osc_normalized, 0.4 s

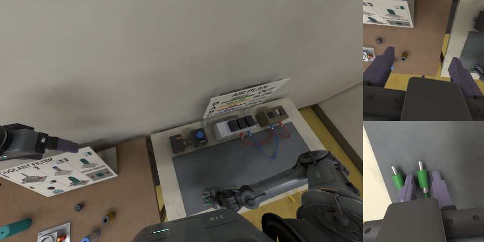R 34 -137 16, -1 34 -94, 100 2 0, 31. L 331 348 490, 0 0 -100, 0 -100 0, 94. Base. Head -11 69. Camera 215 -10 857, 36 -7 -93, -19 -98 0

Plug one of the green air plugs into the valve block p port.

[0.000, 0.000, 0.000, 0.000, 0.000, 0.000, 1.00, 0.000, 0.000, 0.000, 0.000, 0.000, 0.000, -1.00, 0.000, 0.000, 0.000, 0.000, 0.000]
